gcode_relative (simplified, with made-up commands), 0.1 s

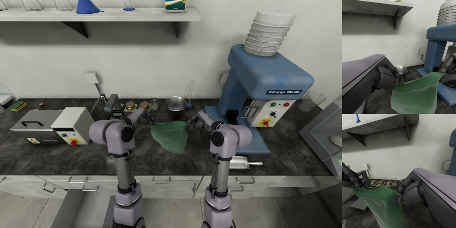R 626 -74 1154, 17 69 -71, 98 -5 19, 0, tips 13 40 124, 21 50 126, 5 46 125, -12 43 55, -28 40 51. L 627 76 1172, 20 -61 -77, -97 -3 -23, 0, tips 11 -48 124, 21 -49 125, 5 -55 127, -12 -43 55, -28 -40 51. Base. Head 0 46. Camera 241 0 1625, 70 0 -72, 0 -100 0

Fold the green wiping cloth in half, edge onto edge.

T1 G91 G1 X-4.9 Y-1.6 Z5.2 A-0.9 B0.1 C0.7 S0.0
T2 G91 G1 X-5.4 Y-0.1 Z0.9 A-0.1 B0.4 C-0.2 S0.0
